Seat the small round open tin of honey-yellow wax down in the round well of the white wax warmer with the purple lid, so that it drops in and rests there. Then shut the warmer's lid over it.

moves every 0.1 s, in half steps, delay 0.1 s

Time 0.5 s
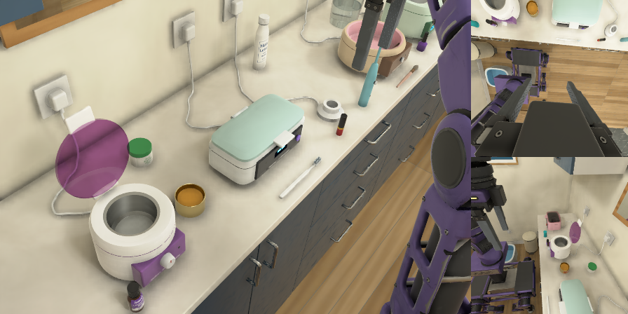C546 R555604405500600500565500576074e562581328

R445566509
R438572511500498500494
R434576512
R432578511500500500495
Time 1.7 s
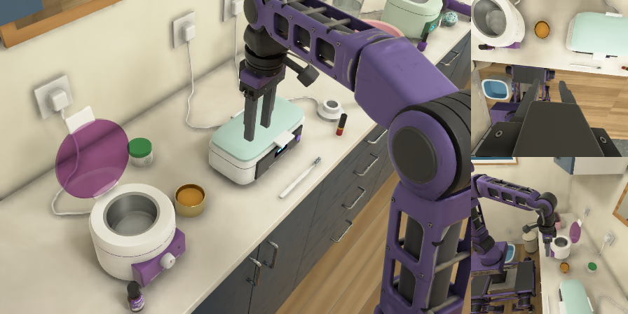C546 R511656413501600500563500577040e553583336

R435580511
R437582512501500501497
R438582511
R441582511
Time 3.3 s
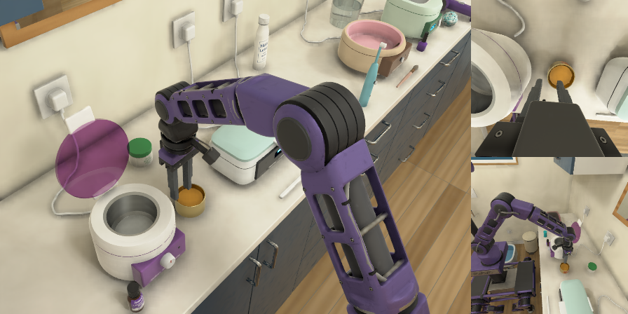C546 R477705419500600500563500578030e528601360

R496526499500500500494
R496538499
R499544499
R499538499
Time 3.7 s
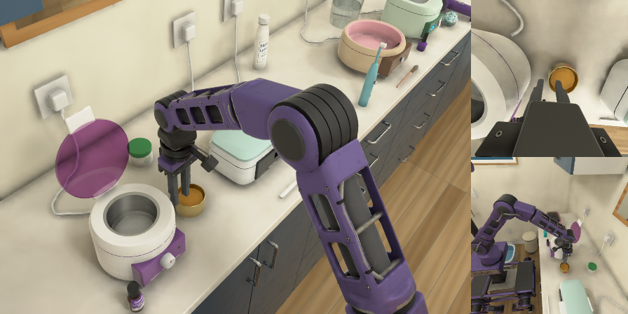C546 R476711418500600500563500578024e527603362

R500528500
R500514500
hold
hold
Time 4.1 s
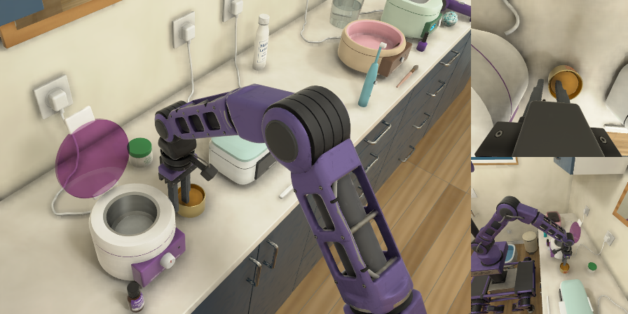C546 R476716418500600500563500578024e525605363

R500500500500500500476
hold
hold
hold
hold
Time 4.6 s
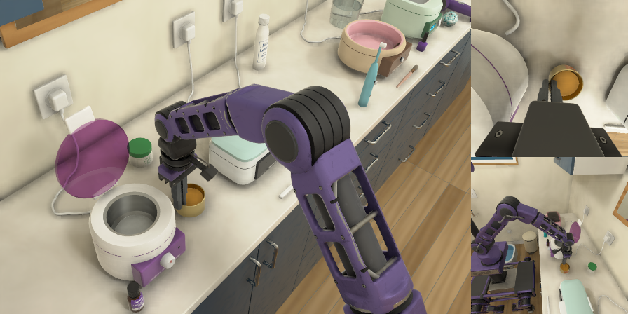C546 R476716418500600500563500578004e525605363

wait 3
R500488500
R500474500
R500448500
R499426499
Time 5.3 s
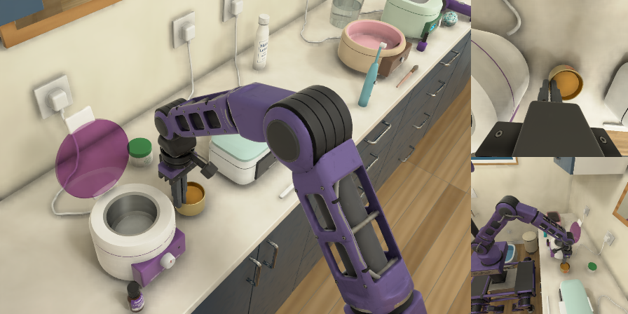C546 R476714418500600500563500578004e526604363

R499408499
R494402497
R490400490
R482406478
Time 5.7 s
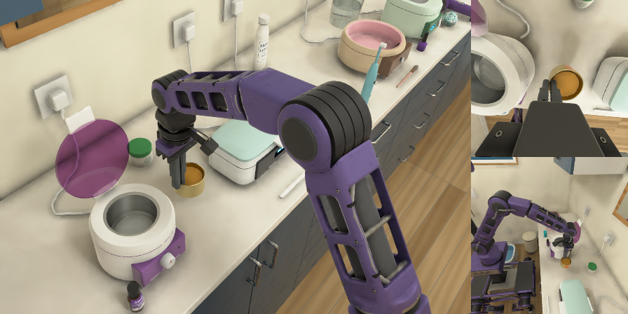C546 R476692418500600500563500578004e531597356

R465426459
R448448441
R440474430
R437492424
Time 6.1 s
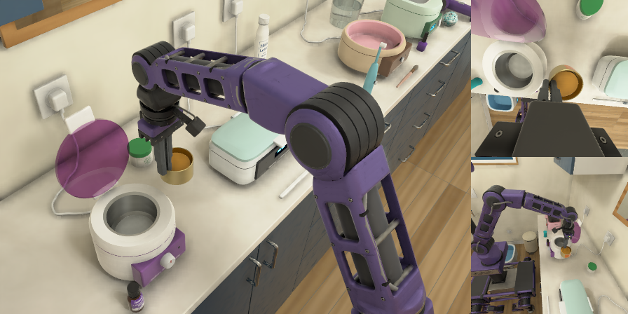C546 R467678407500600500563500578004e529595349

R437504424
R441504428
R453504445
R466502460
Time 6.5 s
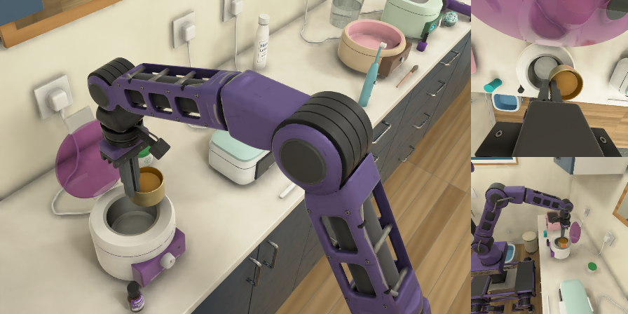C546 R455678393500600500563500578004e526595345

R481502477
R490500488
hold
R499500499
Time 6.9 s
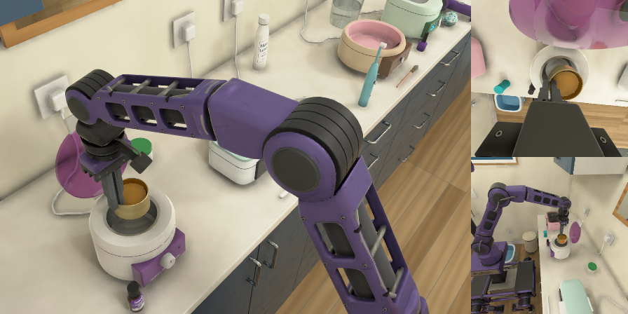C546 R450679387500600500563500578004e523595344

hold
hold
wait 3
R503512500
R504526501
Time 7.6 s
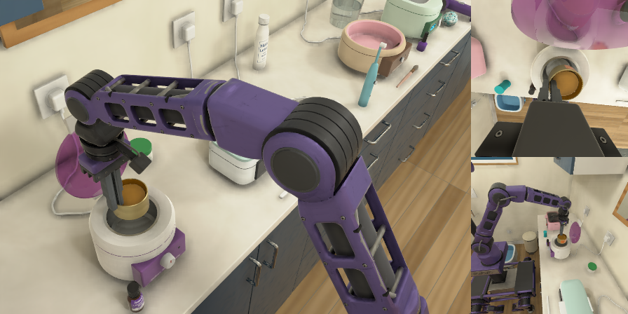C546 R450679387500600500563500578004e523595344

R504540501
R503550500
R503558500
R501556501
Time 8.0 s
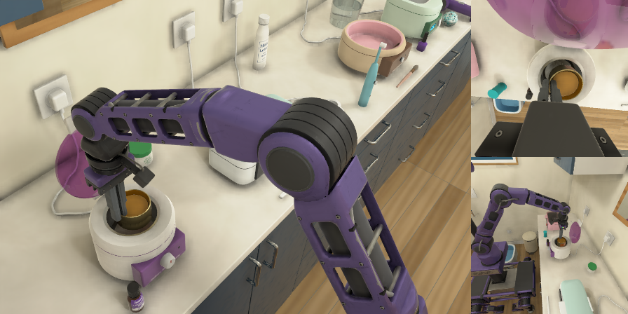C546 R451689387500600500563500578004e522596345

R500544500
R501532499
R500520500
R500510500
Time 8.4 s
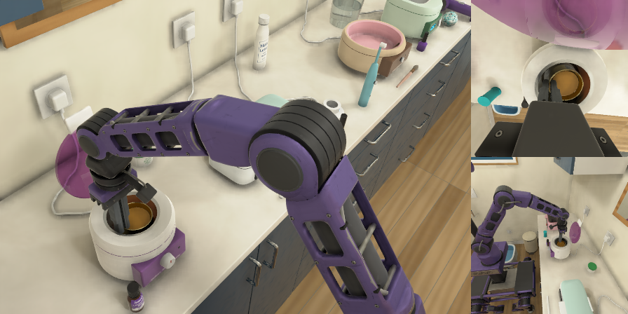C546 R451698387500600500563500578004e520599347

R500504500
hold
hold
R500502500500500500515
R500502500500500500509
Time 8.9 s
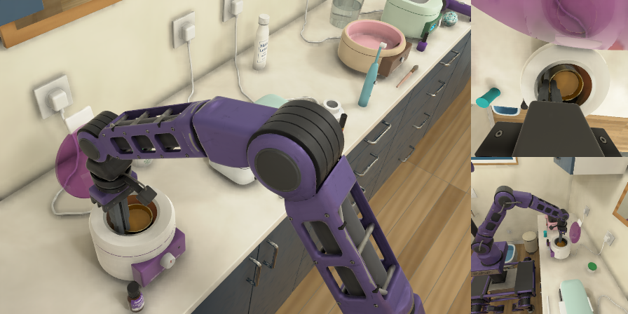C546 R451699387500600500563500578005e519599347

hold
hold
R500494500
R500482500
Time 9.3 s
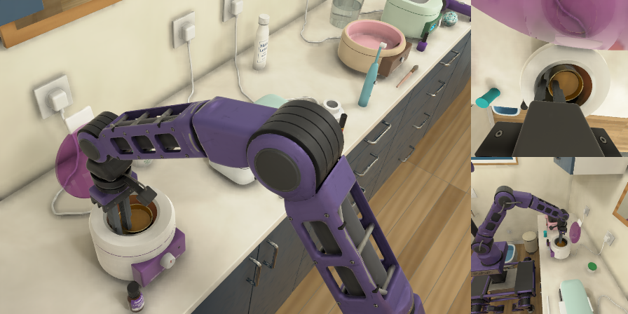C546 R451699387500600500563500578013e519599347

R501462501
R501442501
R499424504501500501500
R493410510504500507500
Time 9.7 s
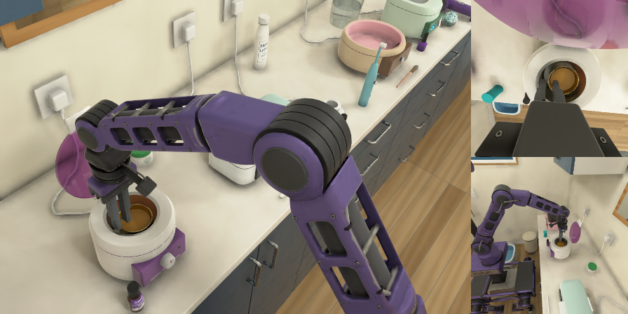C546 R451689387500600500563500578013e523596344

R488410519510500512500
R481422529518500519500
R476436535521500525540
R476442538521500528540
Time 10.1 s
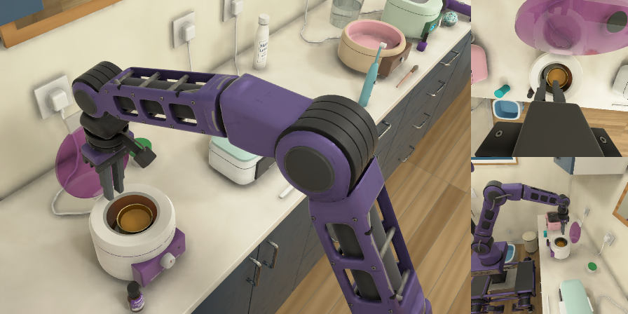C546 R448671392488599510563500578013e529591340

R474444539522500526540
R473444538522500526540
R474444536524500527533
R476444538524500527500
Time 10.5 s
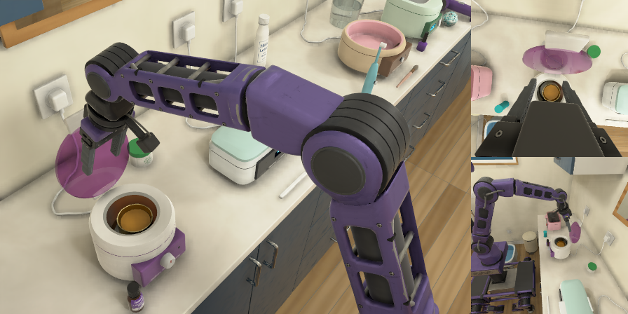C546 R442658400469592525563500578068e535588336

R478450532519500523500
R484464523513500518500
R492478512509500511500
hold
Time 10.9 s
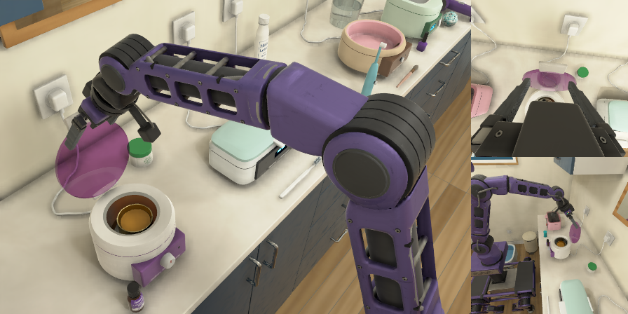C546 R438650406456582536563500578080e538586334

hold
R499502501
hold
R497500503
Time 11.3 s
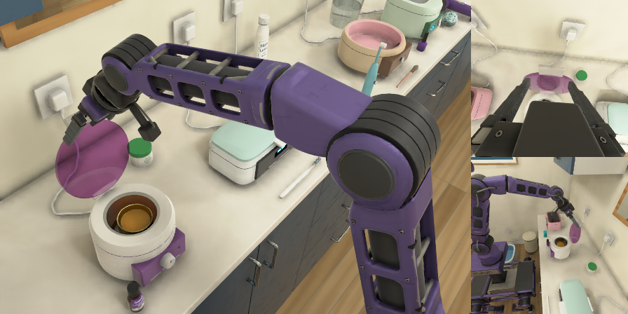C546 R438648407454581537563500578080e538586334

R493500507
R484500515500502500496
R473500524
R473502524500502500500
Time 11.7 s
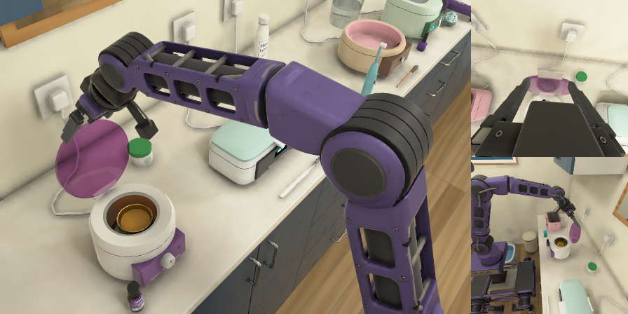C546 R436648409455581538563500577076e537587335

R481502520
R489498512
R496500504
hold
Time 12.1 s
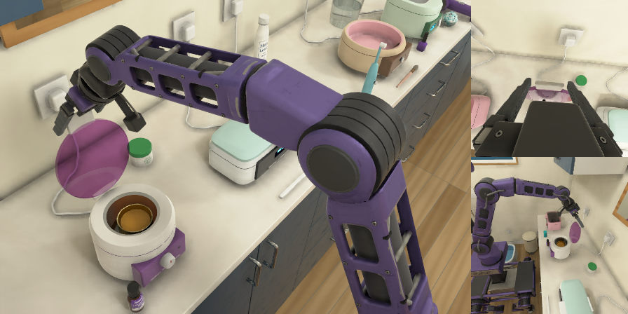C546 R432648413455581538564500577076e532590339

R500500500500500500478
R500500500
hold
hold
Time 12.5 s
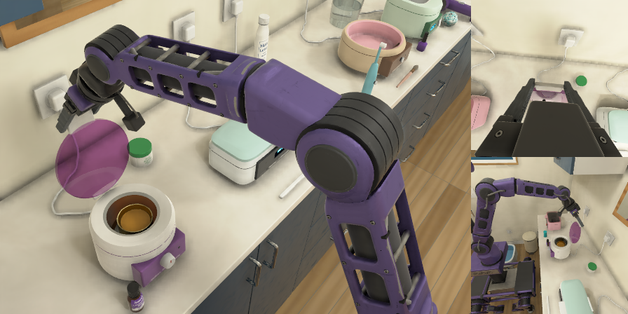C546 R431649413455581538564500577056e532590339

hold
hold
R510498493499500499500
R521496484497500497500
R539496468494500495500
